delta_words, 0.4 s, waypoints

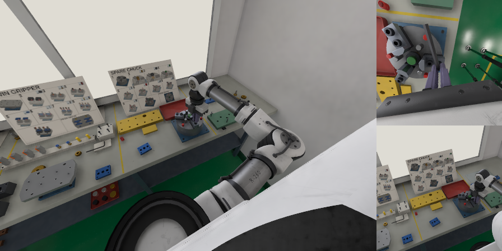R 41 488 473, 0 100 0, 70 0 -71, 7. Base. Head -26 49. Camera 1479, 0 75 66, 100 0 0

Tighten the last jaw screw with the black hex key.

R right 0 cw 37 close 7 B500500500
